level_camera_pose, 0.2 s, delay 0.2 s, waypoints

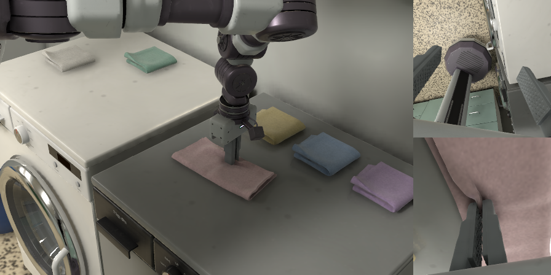R 69 735 969, 1 100 0, -66 1 -75, 5. L -542 385 1170, 0 100 0, 97 0 24, 104. Camera 738, 1 57 82, 100 -2 0
R517684492501600500434501425005 L364596542500600500597500524104

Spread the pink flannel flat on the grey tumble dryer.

R517683491501600500434501425003 L365596542500600499597500524104
